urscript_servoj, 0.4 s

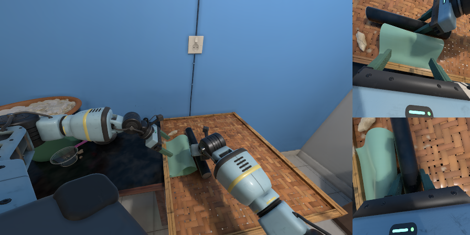R joints 93 -16 -69 52 -137 63 18, 603 203 43, 37 39 -84, 71 -71 -2, 44. L joints 88 81 -70 119 -94 40 -10, 506 318 108, 48 -47 -74, -70 -72 0, 100. Torso joints 357. Camera 203 52 537, 67 49 -55, 59 -81 0
servoj([1.6312, -0.2715, -1.2033, 0.9085, -2.3895, 1.0939, 0.3205]) # right
rq_move(153) # right
servoj([1.5301, 1.4101, -1.2160, 2.0683, -1.6339, 0.6963, -0.1790]) # left
rq_move(24) # left
set_torso([0.357])

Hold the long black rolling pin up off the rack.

servoj([1.6309, -0.2692, -1.2032, 0.9127, -2.3903, 1.0936, 0.3218]) # right
rq_move(176) # right
